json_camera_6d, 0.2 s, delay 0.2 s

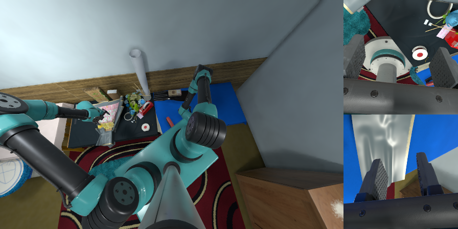R 258 25 1152, 62 2 78, 66 -55 -51, 44. L -552 30 917, 0 36 93, 53 -79 30, 94. Camera 1165, 0 -36 -93
{"right": {"position": [0.258, 0.025, 1.152], "rotation": [-0.422, -0.833, 0.356, 0.659, -0.552, -0.511], "gripper": 0.044}, "left": {"position": [-0.552, 0.030, 0.917], "rotation": [-0.848, -0.496, 0.186, 0.530, -0.792, 0.303], "gripper": 0.094}}

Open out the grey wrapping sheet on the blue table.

{"right": {"position": [0.267, 0.019, 1.155], "rotation": [-0.673, -0.674, 0.303, 0.551, -0.731, -0.403], "gripper": 0.044}, "left": {"position": [-0.552, 0.030, 0.917], "rotation": [-0.848, -0.496, 0.186, 0.530, -0.792, 0.303], "gripper": 0.094}}
